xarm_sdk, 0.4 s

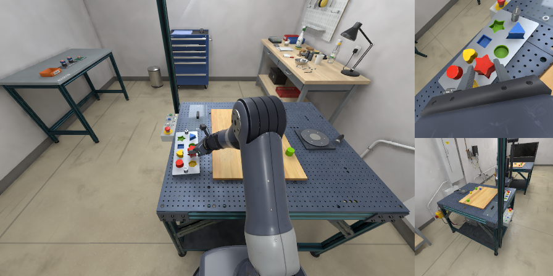R 602 226 73, 39 62 -68, 84 -54 -1, 46. Base. Head 0 43. Camera 24 154 691, 73 0 -68, 0 -100 0
arm.set_servo_cartesian([602.1, 226.4, 73.2, -179.3, -46.9, 57.0])
arm.set_gripper_position(352)
base.move(0.0, 0.0, 0.0)
head.move(0.1, 42.9)

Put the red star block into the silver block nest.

arm.set_servo_cartesian([601.1, 227.8, 63.9, -179.1, -47.7, 57.7])
arm.set_gripper_position(275)
base.move(0.0, -0.1, 0.0)
